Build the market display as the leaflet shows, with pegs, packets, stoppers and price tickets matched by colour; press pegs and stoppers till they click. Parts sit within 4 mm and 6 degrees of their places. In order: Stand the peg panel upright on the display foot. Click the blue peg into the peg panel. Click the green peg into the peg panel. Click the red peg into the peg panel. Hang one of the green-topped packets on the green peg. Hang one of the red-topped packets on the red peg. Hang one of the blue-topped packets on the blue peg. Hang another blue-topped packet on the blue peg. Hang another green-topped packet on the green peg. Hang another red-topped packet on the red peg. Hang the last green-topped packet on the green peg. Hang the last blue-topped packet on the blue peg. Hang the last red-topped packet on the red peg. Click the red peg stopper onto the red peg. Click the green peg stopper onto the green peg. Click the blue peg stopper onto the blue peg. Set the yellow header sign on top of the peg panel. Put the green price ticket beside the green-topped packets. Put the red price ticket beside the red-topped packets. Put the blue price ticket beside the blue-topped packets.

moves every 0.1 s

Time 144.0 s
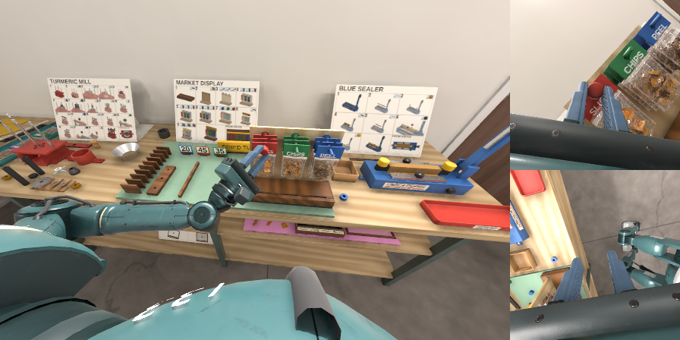C542 R599544291501600499490499401035e626517228 L501568344563470572549587493021e393580297 E514542

L500500501
hold
hold
L500500499
L500500498
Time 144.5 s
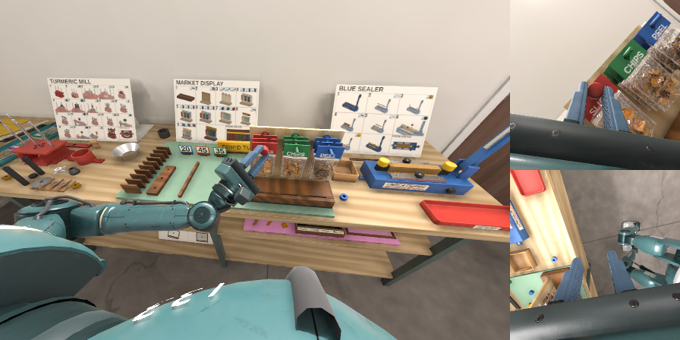C542 R599544291501600499490499401035e626517228 L501568344563470572549587493021e393580297 E514542

L500500497
L500500496
hold
hold
hold
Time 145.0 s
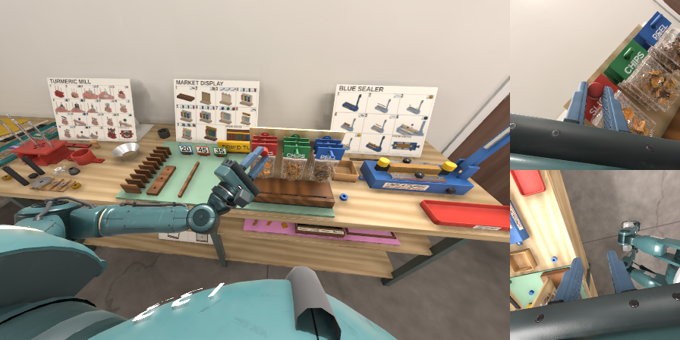C542 R599544291501600499490499401035e626517228 L501569343562470572549587494021e393580297 E514542

L500500500500500500515
L500500500500500500513
hold
hold
hold
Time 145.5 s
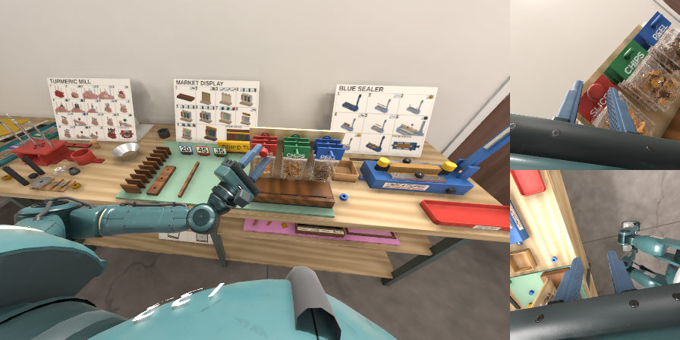C542 R599544291501600499490499401035e626517228 L501569343562470572549587494034e393580297 E514542

hold
R500504507501495498500 L500500496
R499512519503486496500 L499500490
R499518528505479494500 L498500485
R499520532506477493500 L498500482
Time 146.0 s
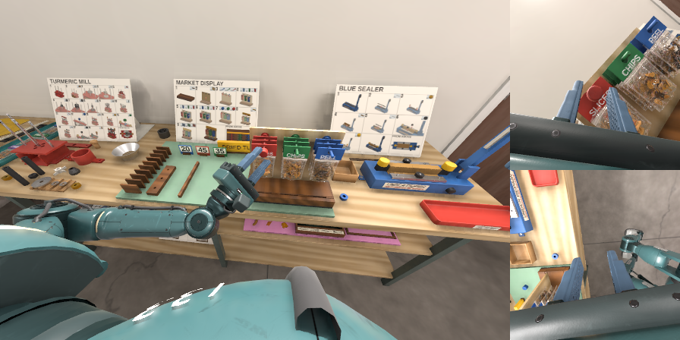C542 R599549298507600504508503400035e625517232 L500569339562470572549587494034e392581296 E514542

R499520532506477493503 L489502487497503500500
R499520531506477493500 L474505499493508501500
R498520531506477493496e497500513 L463504508489511503500
R498521531506477492500 L461500511487512505500
R499520532506477493500 L462496511486511508500
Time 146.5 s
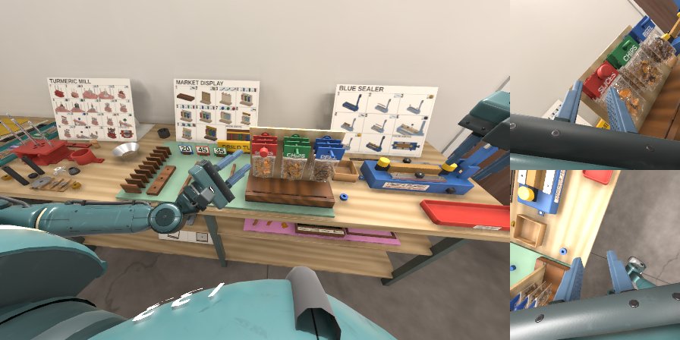C542 R598560316515597519550509414034e624517240 L486570339573483566543586474034e376563286 E514542

R498520532506477493500 L462491508485509511500
R498519530506479493500 L464488504485508514500
R498517527505481494500 L468487501486506515500
R499514524505483495500 L472486499487505514500
R499510517504488496500 L478487497490504512500
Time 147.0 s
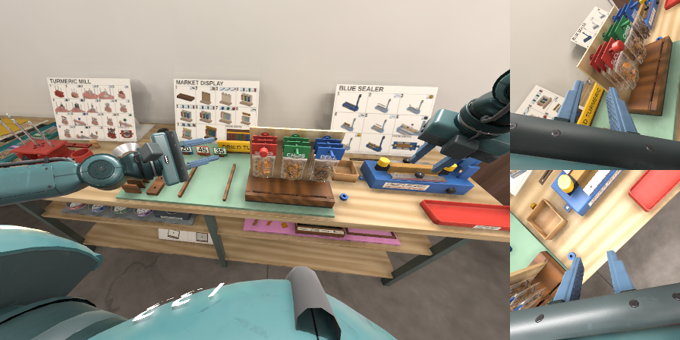C542 R597569332516593534579508439034e623520247 L468563341581519555517583447034e366537266 E514542

R499507511502492498500 L483489497492502512500
R499504508501494499500 L485490496492502512500e505461488
R500502504501497499500 L482487494489501515500e508459485
L479483492487501518500e511458484
L477483492487499520500
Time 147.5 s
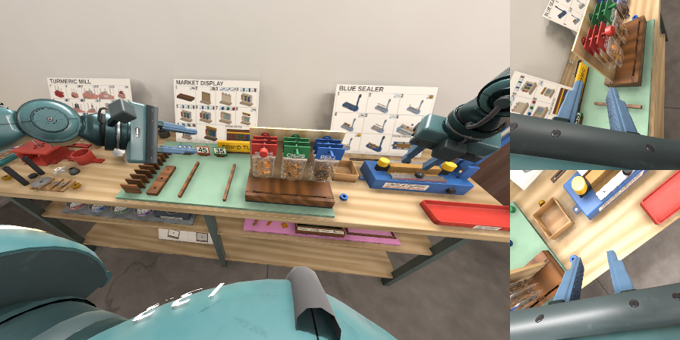C542 R597572335515591537585507447034e622521248 L458556338573550546494572431034e369515258 E514542

L478484492487499521500
L479486492486498521500
L480487493486497520500
L481488494486496520500e521470505
L481490495485496521500e519476512
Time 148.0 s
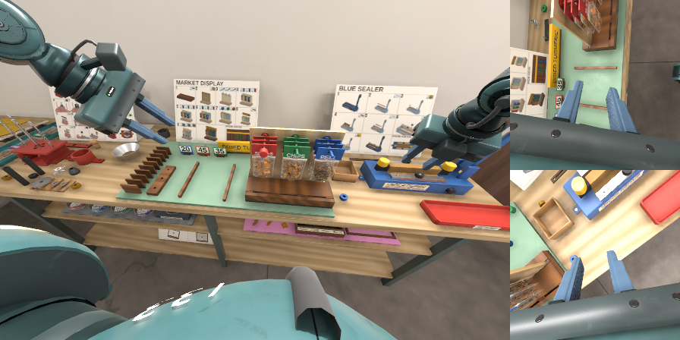C542 R597572335516591537585507447034e622521248 L448548334549581534476549416034e379496255 E514542

L480491496485496521500e518481517
L480492497485495521500e518483521
L479493497484495520500e518486525
L480495498484496518500e517490526
R500501500 L484496499487498514500e511496522
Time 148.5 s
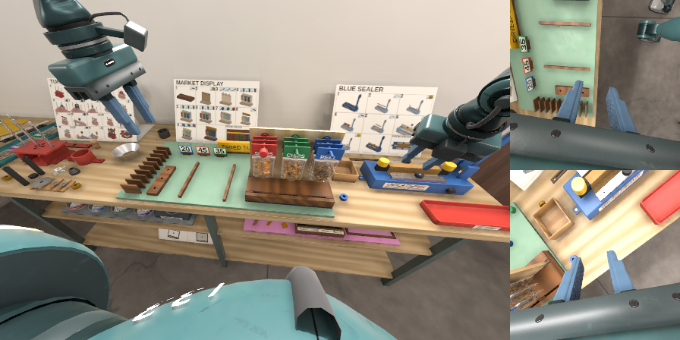C542 R597572335516591537585507447034e622521248 L436543333509599507472509404034e388488267 E514542

L489497499491499509500e506501516
R500500500 L494498500496499504500e502501508
Le500501503
hold
hold
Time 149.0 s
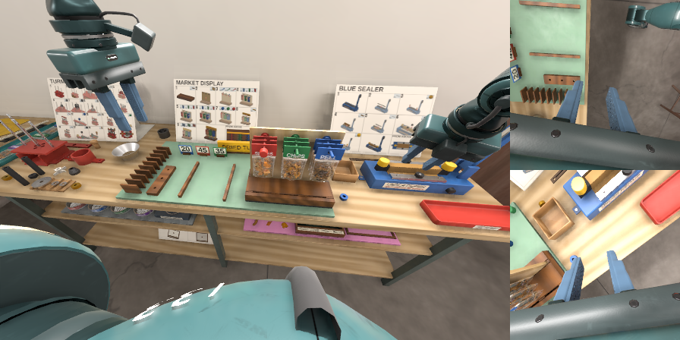C542 R597572335515591537585507447034e622521248 L433542333500600499473499404034e390488271 E514542

B501499502
B505496511
B512491526
B520485543
L501501501 B527481556
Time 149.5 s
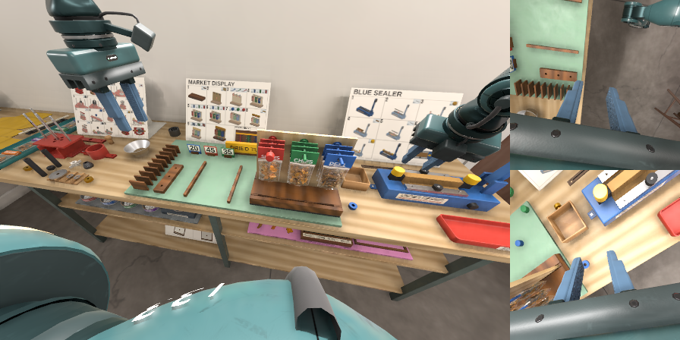C542 R597572335516591538585507447034e622521244 L433542333500600499473499404034e389488272 E514542

B531478564
B532478567
B530479563
B525482554
B518486541
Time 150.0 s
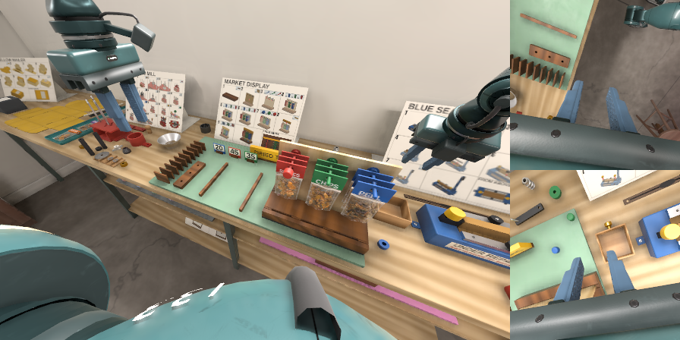C542 R597572335515592537584507447034e622521245 L433543332500600499473499404034e389488272 E514542

B511492525
hold
hold
hold
hold
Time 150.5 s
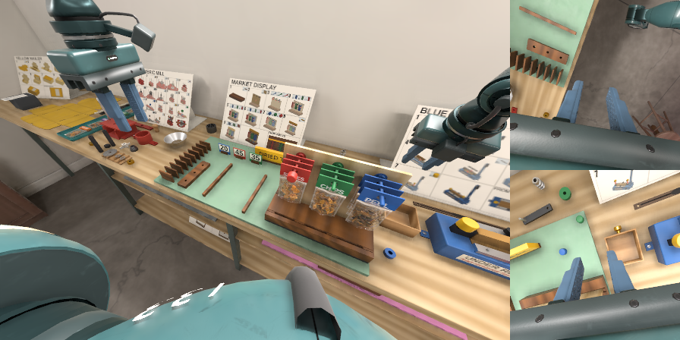C542 R597572335515591537585507447034e623521248 L434543333500600499473499404034e390488271 E514542

hold
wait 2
E494502
E474509
E447518
E427525
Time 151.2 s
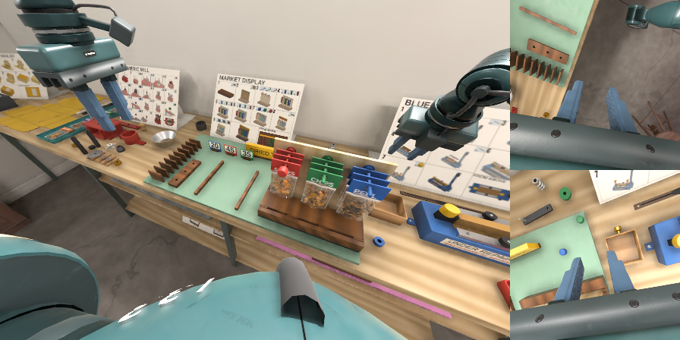C543 R591571341513591538587507452034e621521255 L428542329500600499479499402034e388488265 E511543

E426525
E448517
hold
hold
hold
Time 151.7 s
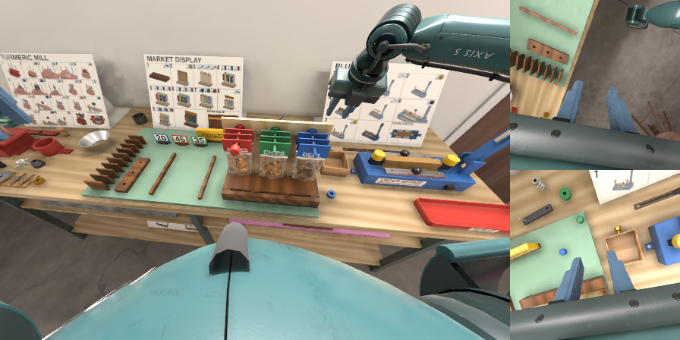C549 R555569365502591540598507479034e609519292 L402540306501600499508499400034e382486233 E494549

hold
hold
hold
R502513517498493503500
R503526533497485505500
R500534538499483504500
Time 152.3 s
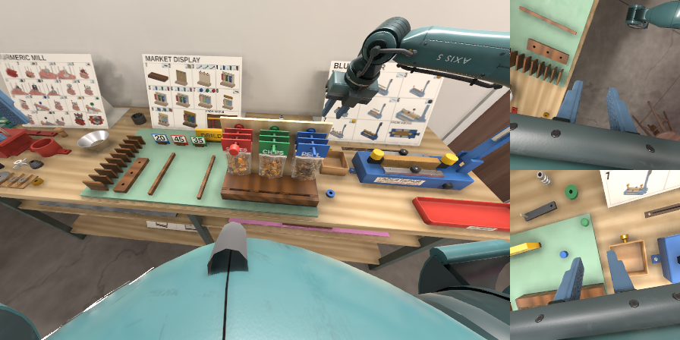C549 R555577374492592537599511493034e607522295 L402540306501600499508499400034e382486233 E494549

R494536536503484502500
R487538532507487498500
R483539530509490496500
R483540527510492494500
R484538522509494494500e479513518
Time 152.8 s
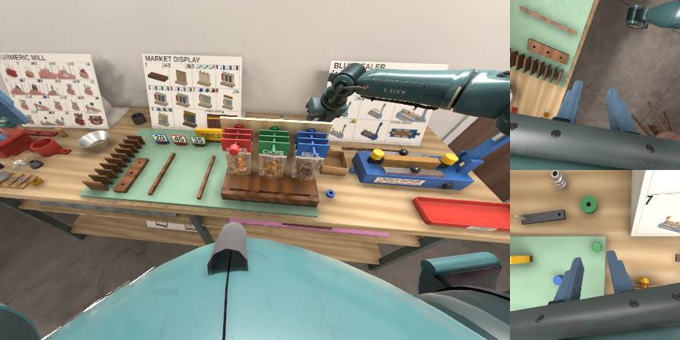C549 R548597390489588547599505514034e598531305 L402540306501600499508499400034e382486233 E494549

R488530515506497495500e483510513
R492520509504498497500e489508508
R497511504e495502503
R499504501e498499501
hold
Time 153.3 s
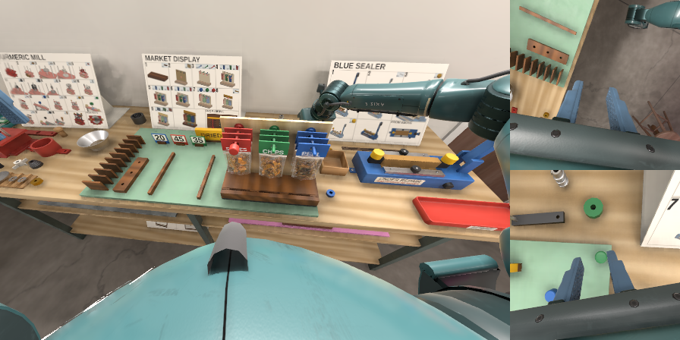C549 R545604394491586551599500517034e593534309 L402540306501600499508499400034e382486233 E494549

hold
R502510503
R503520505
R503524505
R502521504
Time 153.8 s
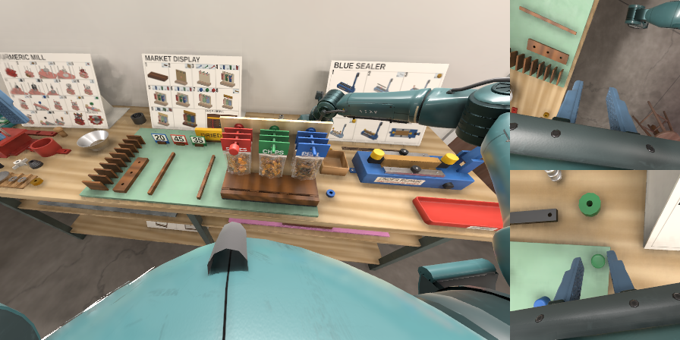C549 R546612396491586551599500517034e591537310 L402540306501600499508499400034e382486233 E494549

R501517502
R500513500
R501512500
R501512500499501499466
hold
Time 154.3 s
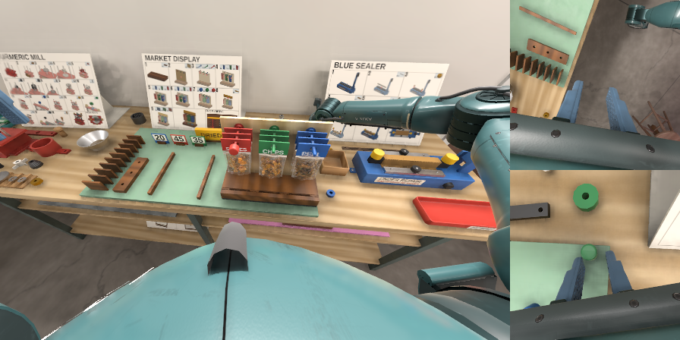C549 R546617396491586551599501516026e590540311 L402540306501600499508499400034e382486232 E494549

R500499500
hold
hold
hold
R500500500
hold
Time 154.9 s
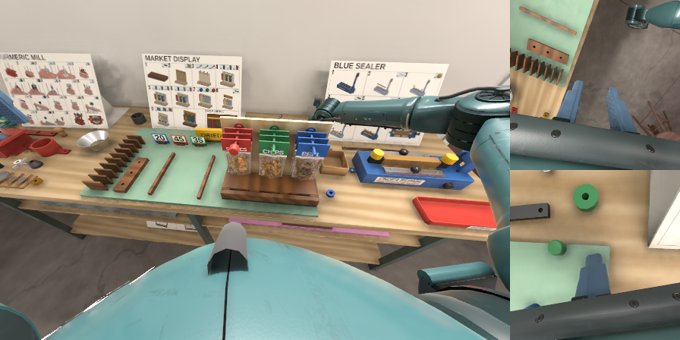C549 R546617396491586551599500516000e590540311 L402540306501600499508499400034e382486233 E494549

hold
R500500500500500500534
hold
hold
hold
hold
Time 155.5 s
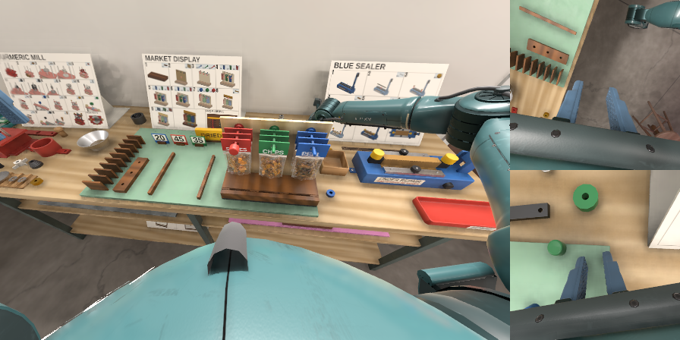C549 R546617396491586551599500516027e590540311 L402540306501600499508499400034e382486233 E494549

hold
hold
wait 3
R501494500
R501484500
R500477500
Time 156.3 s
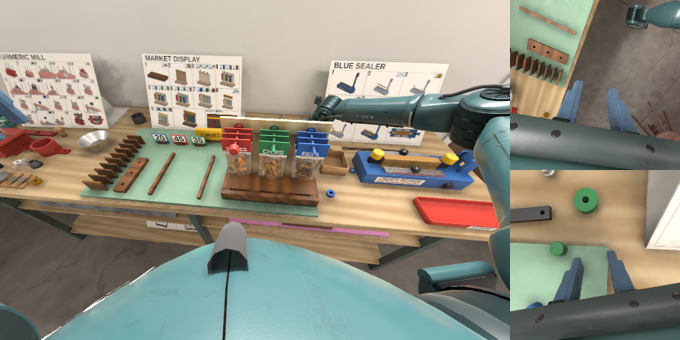C549 R546614396491586551599500516034e590539311 L402540306501600499508499400034e382486233 E494549

R499477499
R500480500
R501486500
R500492500
hold
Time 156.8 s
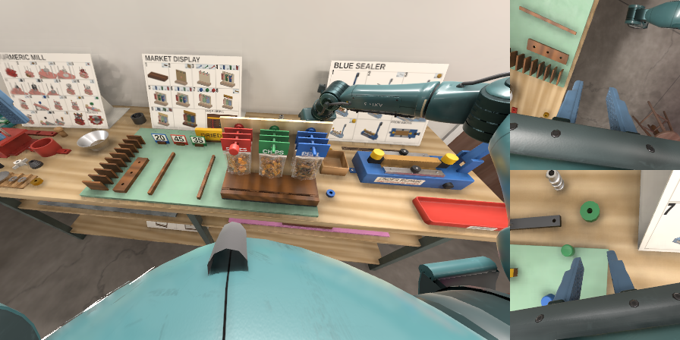C549 R546605396491586551599500516034e592535310 L402540306501600499508499400034e382486233 E494549

hold
hold
R514485492500507500500
R528471484500514500500
R535465480500517500500
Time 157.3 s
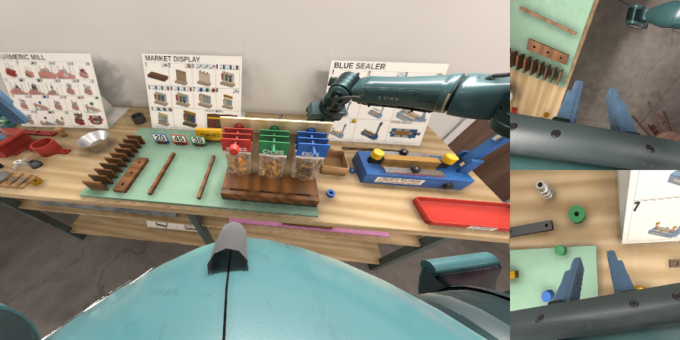C549 R554597392498586552600500503034e597531306 L402540306501600499508499400034e382486233 E494549

R534467479500517500500
R534466480500517500500
R535465480499517500500
R534466481499516500500e516486480
R530470482500515500500
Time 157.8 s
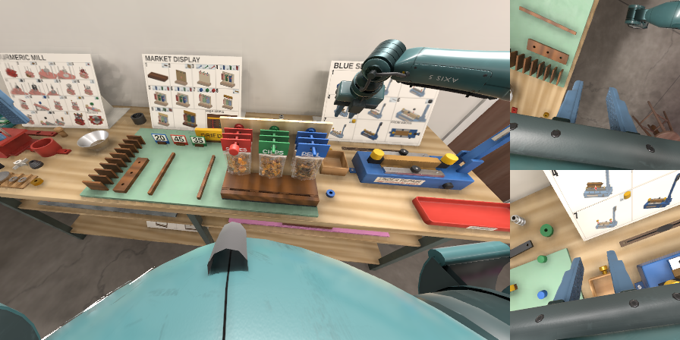C549 R572579381513586550596501473034e608524295 L402540306501600499508499400034e382486233 E494549

R522478487500512500500
R514486492499508500500
R507493496
hold
hold
hold
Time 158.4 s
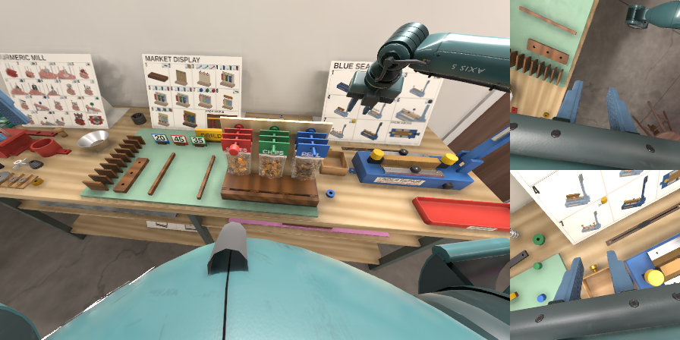C549 R577574378518586548593501464034e611523291 L402540306501600499508499400034e382486233 E494549

B499499503
B498496514
B497492530
B496488545
B494484556
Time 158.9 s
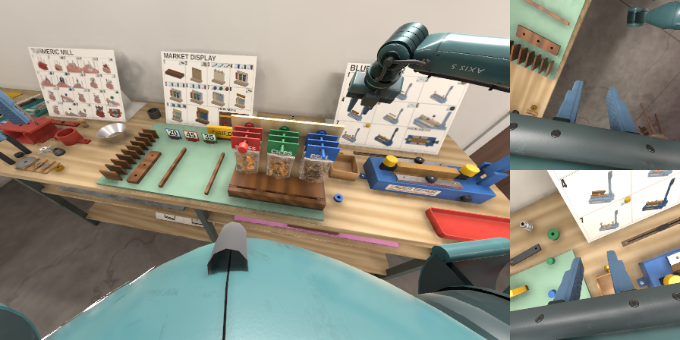C549 R577574378518586548593500464034e612523288 L402540306501600499508499400034e382486235 E494549

B493481565
B493480570
B494480571
B494481567
B494483561
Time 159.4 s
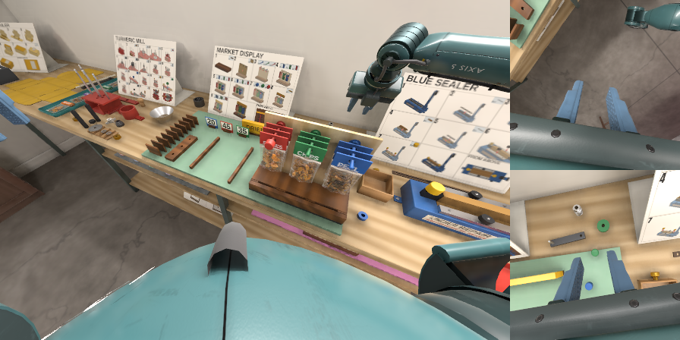C549 R577574378518586548593500464034e611522288 L402540306501600499508499400034e381486236 E494549

B495485551
B496489538
B498494522
B499498508
hold
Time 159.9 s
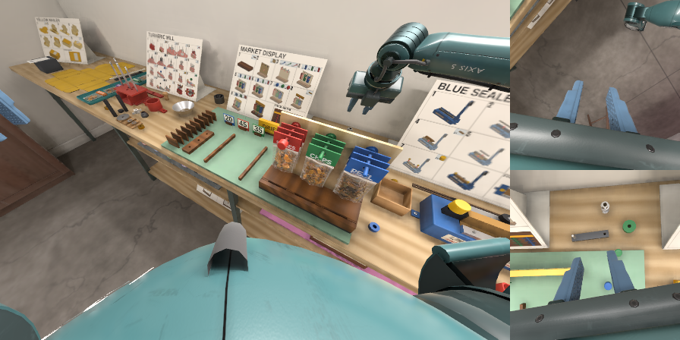C549 R577574378518586548593500464034e611522291 L402540306501600499508499400034e382486233 E494549

hold
hold
hold
E495500
E478497
E453492
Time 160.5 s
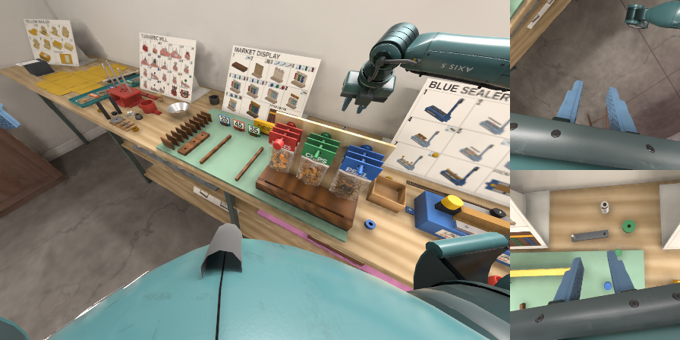C549 R570574381516586549595501468034e608523296 L398541301501600499513499401034e382486227 E491548

E436489
E438490
hold
hold
hold
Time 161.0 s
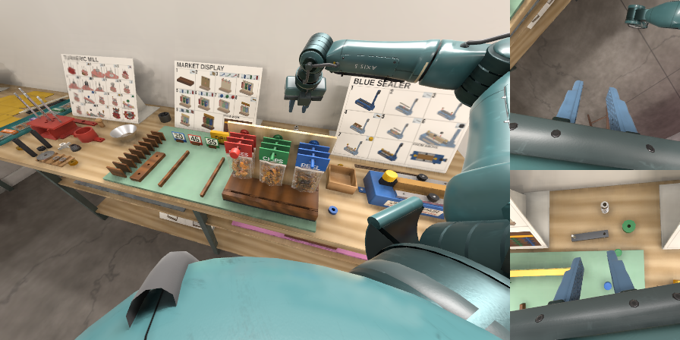C546 R533575395504586551600501492034e589523321 L385541276501600499536499407034e387487200 E477546

hold
hold
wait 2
R507520497500503500500
R513540495500505500500
R517549494500506500500
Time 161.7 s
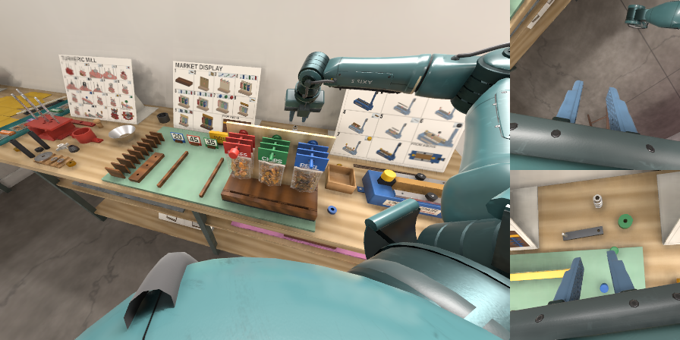C546 R534583394505586551599500489034e591526321 L385541275501600499537499407034e387487199 E477546

R517547495500507500500
R515544495500507500500
R514541496500507500500
R511530498500506500500
R507519499500505500500e496502503
